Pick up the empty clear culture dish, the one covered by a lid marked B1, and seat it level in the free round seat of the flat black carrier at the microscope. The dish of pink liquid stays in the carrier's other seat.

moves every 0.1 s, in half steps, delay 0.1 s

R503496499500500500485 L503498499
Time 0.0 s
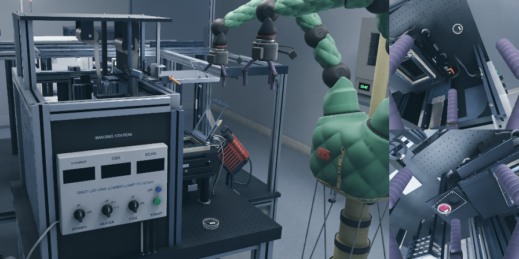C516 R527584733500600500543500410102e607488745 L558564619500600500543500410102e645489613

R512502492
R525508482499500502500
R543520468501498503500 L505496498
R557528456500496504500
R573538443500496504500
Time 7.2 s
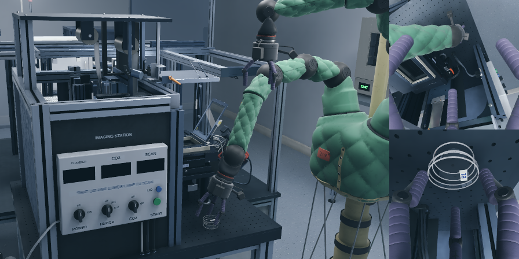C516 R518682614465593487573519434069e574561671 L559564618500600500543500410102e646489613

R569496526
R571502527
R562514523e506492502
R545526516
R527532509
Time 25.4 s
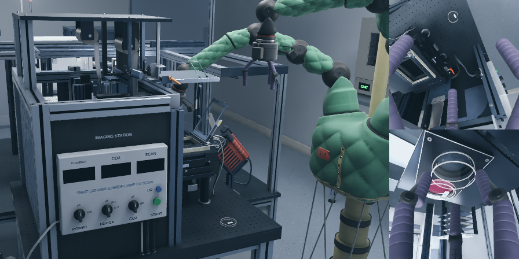C516 R471628740467593516504518402060e568529738 L559564619500600500543500410102e646488613

R500506500
R503506499
R503506499
R504506500
R504504500
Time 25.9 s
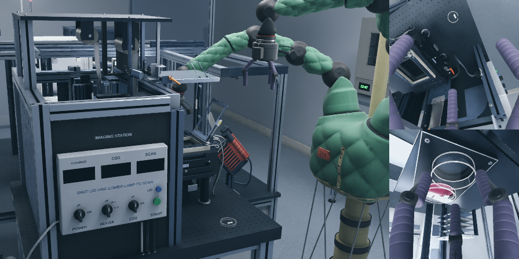C516 R470630741466593516504519402060e567531738 L559564619500600500543500410102e646488613

R504502500
hold
hold
hold
R503498497500502500514
R503498497500502500509
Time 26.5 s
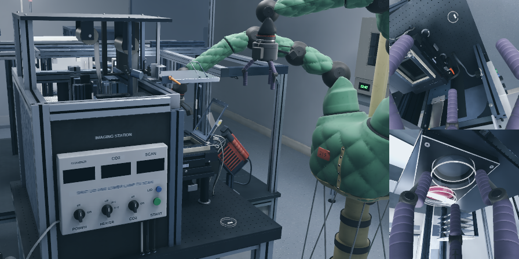C516 R470632741466593516504519402060e567532738 L559564619500600500543500410102e646488613

hold
hold
R503496499
hold
hold
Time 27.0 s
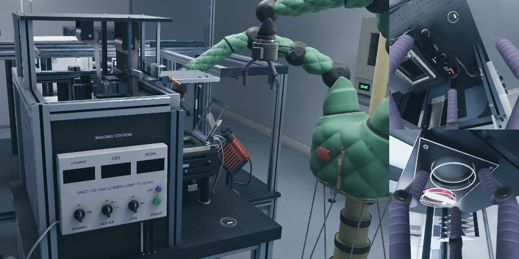C516 R470632741467593517503518402069e567532737 L559564619500600500543500410102e646489613

hold
hold
R504482500
R508470497
R521454491
R541448484500498500500
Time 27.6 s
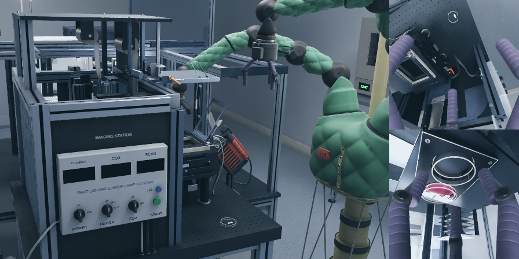C516 R470629741466593516503518402069e568531737 L558564619500600500543500410102e646488613

R569448485500494500500
R595454489500490500500
R616466498500486500500
R627480500500484500500
R632496500501482498500
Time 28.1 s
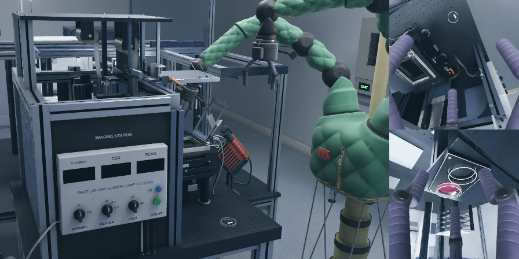C516 R487620738465592515509519402069e578514740 L559564619500600500543500410102e646488613

R634508494501482498500
R632518485499482497500
R630522473499482497500
R625526458498482499500e537472504
R622528446500482500500
